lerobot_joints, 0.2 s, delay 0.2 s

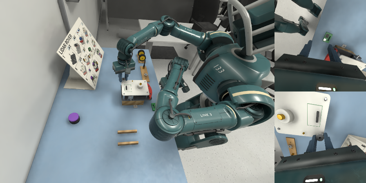R joints 101 6 -103 65 -75 84 -69, 533 -3 125, 0 0 -100, 81 59 0, 25. L joints 93 26 -87 131 94 -91 40, 279 50 120, 0 0 -100, 91 43 0, 54. Torso joints 380. Base. Camera 436 550 675, 1 -66 -75, -98 -15 12
{"right_j1.pos": 101.1, "right_j2.pos": 6.1, "right_j3.pos": -103.5, "right_j4.pos": 65.4, "right_j5.pos": -74.8, "right_j6.pos": 83.6, "right_j7.pos": -68.9, "right_grip.pos": 22, "left_j1.pos": 92.7, "left_j2.pos": 25.7, "left_j3.pos": -87.4, "left_j4.pos": 130.6, "left_j5.pos": 94.3, "left_j6.pos": -91.3, "left_j7.pos": 40.2, "left_grip.pos": 49, "t1.pos": 380.3, "forward.pos": 0.0, "left.pos": 0.0, "turn_left.pos": 0.0}

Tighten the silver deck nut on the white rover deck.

{"right_j1.pos": 103.4, "right_j2.pos": 4.9, "right_j3.pos": -107.8, "right_j4.pos": 64.9, "right_j5.pos": -70.7, "right_j6.pos": 81.2, "right_j7.pos": -17.2, "right_grip.pos": 0, "left_j1.pos": 92.6, "left_j2.pos": 25.8, "left_j3.pos": -87.5, "left_j4.pos": 130.6, "left_j5.pos": 94.1, "left_j6.pos": -91.2, "left_j7.pos": 40.0, "left_grip.pos": 49, "t1.pos": 380.9, "forward.pos": 0.1, "left.pos": 0.1, "turn_left.pos": 0.0}
